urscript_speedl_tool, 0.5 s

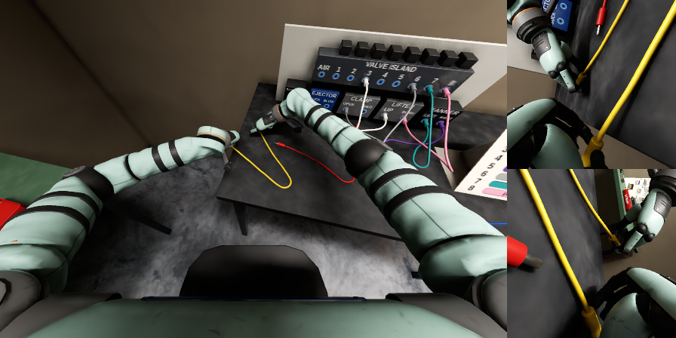R 23 519 501, -21 89 40, -93 -5 -37, 14, tips 14 21 90, 14 58 91, 5 37 62. L -92 505 417, -30 90 32, -66 5 -75, 4, tips 15 -27 90, 15 -49 91, 5 -38 53. Base. Head 0 52. Camera 519, 0 85 52, 100 0 0

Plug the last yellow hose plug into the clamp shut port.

speedl(in_tool([-0.002, -0.001, -0.002, 0.00, 0.00, 0.00]), a=5) # right
rq_move(230) # right
set_thumb([0.002, 0.011, 0.000]) # right
set_index([0.002, -0.010, 0.000]) # right
set_middle([0.000, 0.000, 0.000]) # right
speedl(in_tool([0.000, 0.000, 0.000, 0.00, 0.00, 0.00]), a=5) # left
rq_move(255) # left
set_thumb([0.000, 0.000, 0.000]) # left
set_index([0.000, 0.000, 0.000]) # left
set_middle([0.000, 0.000, 0.000]) # left
set_base([0.000, 0.000, 0.000])
set_head([0.00, 0.00])
